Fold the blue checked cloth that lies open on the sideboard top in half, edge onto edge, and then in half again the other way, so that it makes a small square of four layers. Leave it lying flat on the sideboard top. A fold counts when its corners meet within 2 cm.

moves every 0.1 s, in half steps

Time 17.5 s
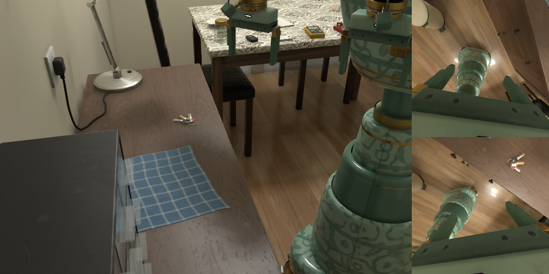C532 R523596494500600499418500558110e504521562 L579586442499600501419499559110e623509389

R500500500500500500491 L500500500500500500491
R487498493496500502500 L479500491496506506500
R471494480488498507489 L445500480493518514489
R456492469483496511500 L420500473489526521500
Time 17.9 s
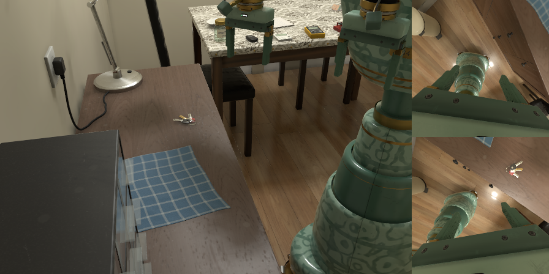C532 R519595492497600494418501557092e504520562 L571586439493600498425496565092e622508390

R454492467481496511491 L416502471487526523491
R452490467481498513500 L416500469487526523500
R454490467481498513491 L416500467487528523491
R454492467481496511500 L416500469488528525500
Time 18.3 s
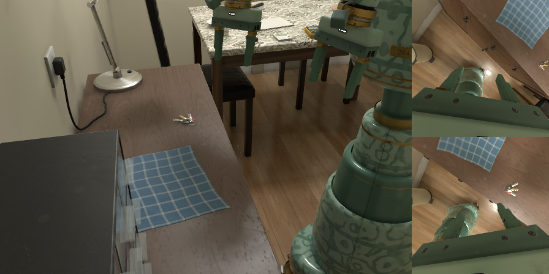C532 R509593484488597480417501555074e504516563 L553587433476597492440491580074e618508393

R454492469481496511491 L416500469488528525491
R454490469481496511500 L414500470488528525500
R454490469481498511491 L416502469487528523491
R454492467481498513500 L416502469489526523500
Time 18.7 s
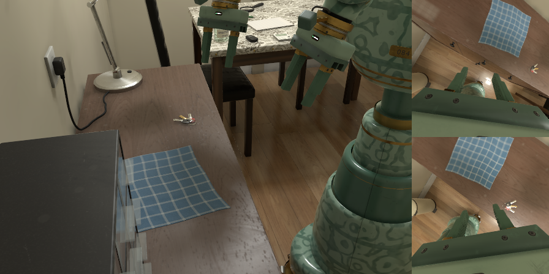C532 R499592478481592467415501553056e505514563 L535587426458590491459490591056e615511395

R454492467481496513490 L416500471490526525490
R454492467481496511500 L416500471488528525500
R454492469481498511491 L416500469488528525491
R454492469481498513500 L414500470488528525500
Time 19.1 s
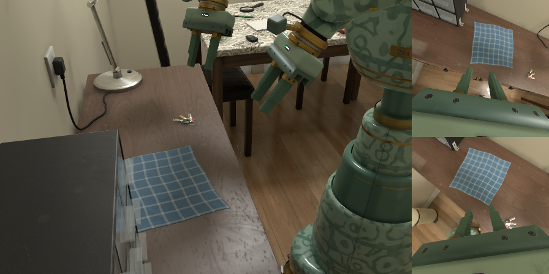C532 R490590471475586456414501551037e504516563 L519588421444582493477492597037e612517398

R456492467481496511491 L414500472490526525491
R454490467481496511500 L414500472490528525500
R454490467481498513500 L416500471488528525500
R466494476487498509500 L438500478489520519500
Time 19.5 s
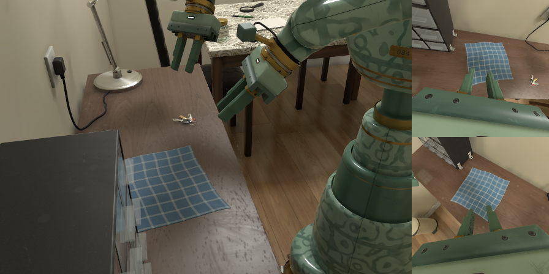C532 R479588464468576443412500548028e504519562 L499588414429570500500499600028e607526406

R485496489492498505500 L471498490
L494498496
hold
hold
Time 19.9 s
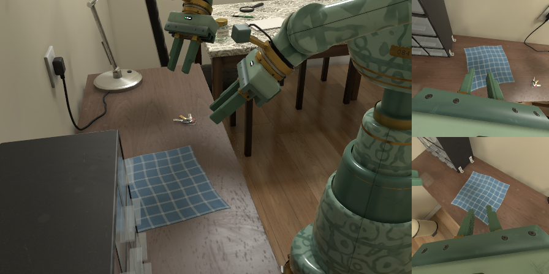C532 R478588463468574441412500548028e504520562 L497588413427568501501500600028e606529409

hold
hold
hold
Re500500500 Le502506494
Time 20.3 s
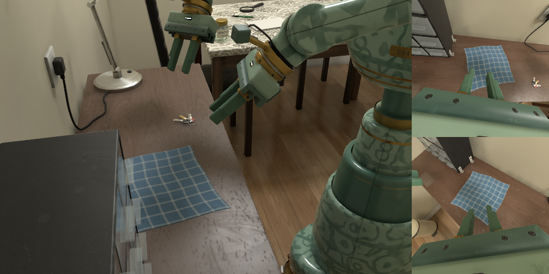C532 R478588463468574441412500548028e504520562 L497588413427568501501500600028e606529409

L500498500
R500498500e500502502 Le501506490
R500496500
Re500502500 L502498502e503506486
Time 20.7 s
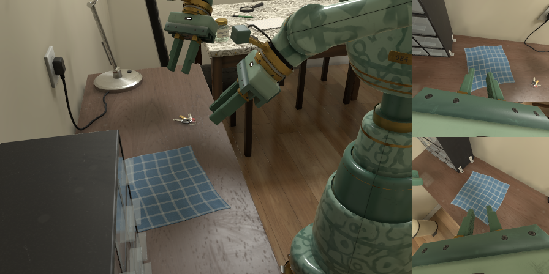C532 R478588463468574441412500548028e504520562 L497588413427568501501500600028e606530407

Re500502502 Le503506484
Re500504502 Le501510482
Re500500502 L500496498e501508482
R500498500e502502500 Le501510482
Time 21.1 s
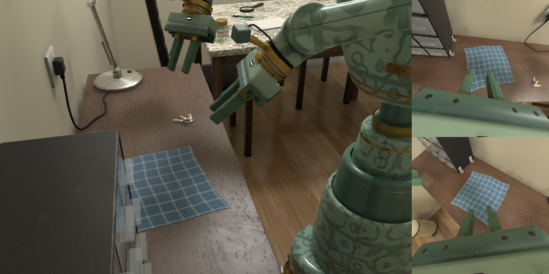C532 R478588463468574441412500548028e504521562 L497588413427568501501500600028e606532403

Re502500500 Le501510484
Re504500500 L500498500e499510484
Re506500500 Le499512484
Re508498499 Le499514482
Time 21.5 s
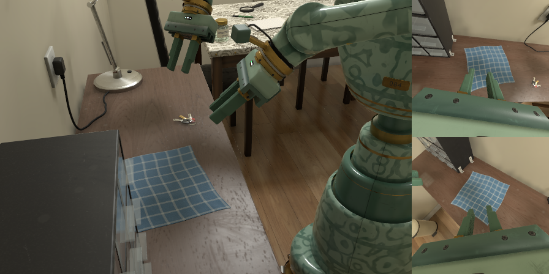C532 R478588463468574441412500548028e505521562 L497588413427568501501500600028e606535400

Re510496497 Le501514482
Re512496497 L500498500e499516482
Re514494495 Le499514484
Re516494495 Le499514484
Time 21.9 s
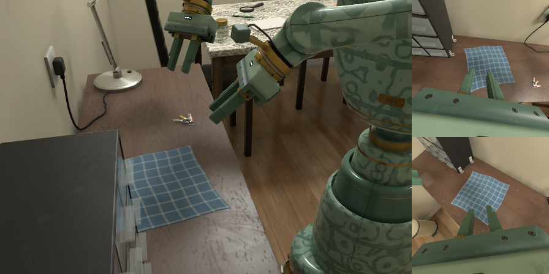C532 R478588463468574441412500548028e507520561 L497588413427568501501500600028e606538396

Re518494495 Le499516484
R502498500e520494493 Le499518486
Re520494493 Le499516486
Re522498493 Le499514488
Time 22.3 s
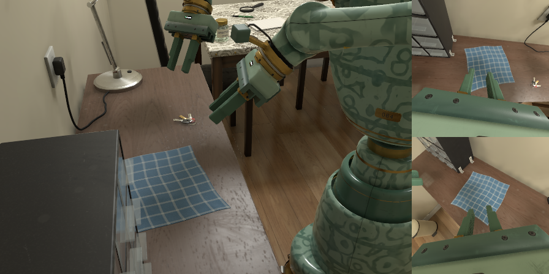C532 R478588463468574441412500548028e511519560 L497588413427568501502500600028e606541393

Re524500492 L500500500e497516488
Re524502492 Le497516488
Re524508494 Le497516490
R500500500e522514497 Le497516488
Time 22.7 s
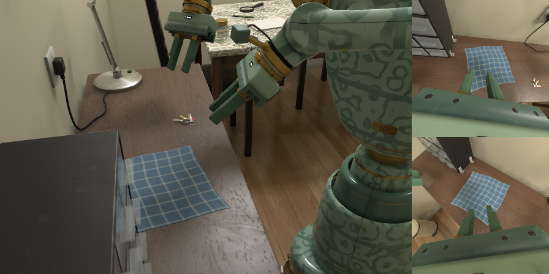C532 R478588463468574441412500548028e517519559 L497588413427568501502500600028e606544390

Re518518499 L500498500e497514490
Re514518501 Le497512492
R502500500e510518501 L500500500e498510494
Re508516499 Le498508496
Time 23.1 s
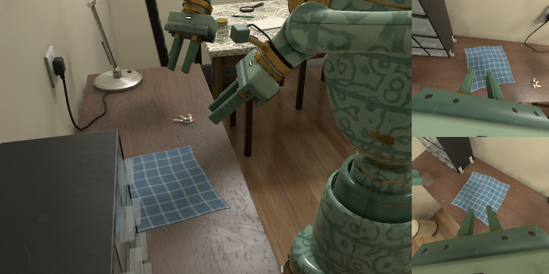C532 R478588463468574441412500548028e520523559 L497588413427568501502501600028e605547389

R500502500 L500502500
Re502510500 L500502500502498500500e500506496
hold
L502502500500500500500
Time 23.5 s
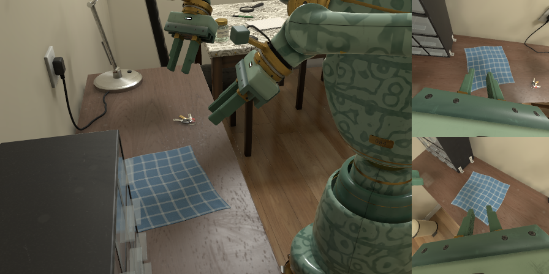C532 R478588463468574441412500548028e521525559 L497588413427568501501500600028e605548388

hold
hold
L500500500
hold
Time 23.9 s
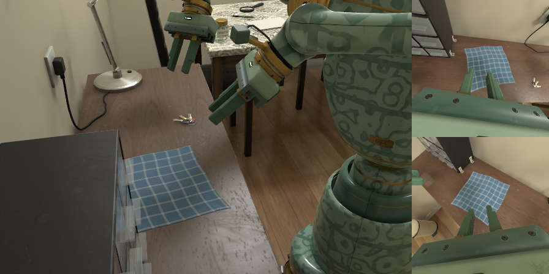C532 R478588463468574441412500548028e521525559 L497588413427568501501500600028e605548388

L500502500
R500510500e500510498 L500510500e498508496
R500524498502500498500e500522494 L500524500e495518492
R500538498e502536494 L498540498502500500500e495528488
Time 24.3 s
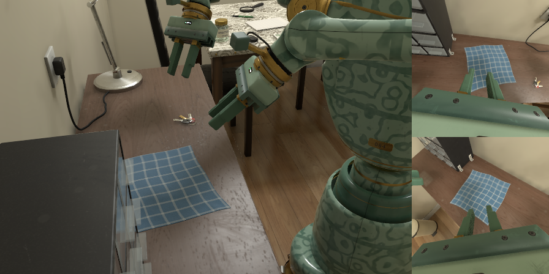C532 R478592463468575442412500548028e521527558 L497592413427568501501500600028e604550387

R498548498e502540494 L498548496e493534486
R500554498e501540492 L500554500e493538484
R502552500e503540492 L502552500e493538484
R502544500e506540496 L500544500e493536484
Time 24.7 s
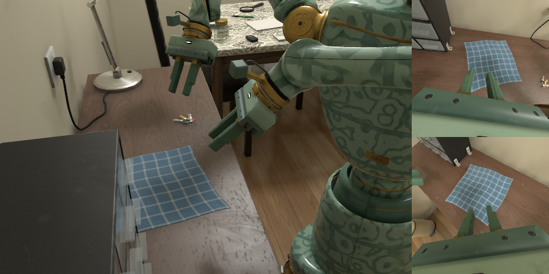C532 R477603462468575442412500548028e521536557 L496603412427568501501499600028e603558384

R500536500e508540497 L500536500e493534486
R500538500e508540495 L500538502e491534487
R500540502e508542495 L502540502e491534487
R502542500e508544497 L502540502e491534487
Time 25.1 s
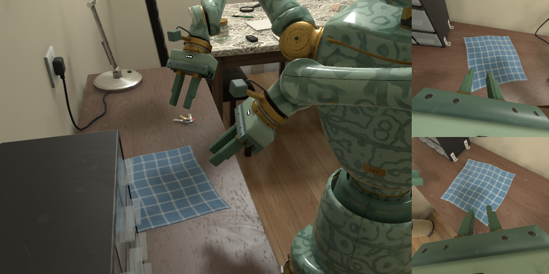C532 R477612462468575442412500548028e523544556 L496612412427568501501499600028e601565381

R502540502e510544497 L502538502e491534487
R502538502e510546497 L500540502e491532487
R502536502e512546499 L502536502e491530489
R502528502e516548503 L502528502e493526488
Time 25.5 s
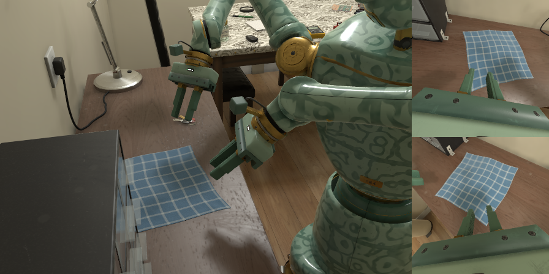C532 R477620463468575442412500548028e525554556 L497620413427568501501499600028e600572378

R502514502e516540505 L502512502e495514492
R502502502498500500500e510520505 L502500502498500500500
Re502502504
hold
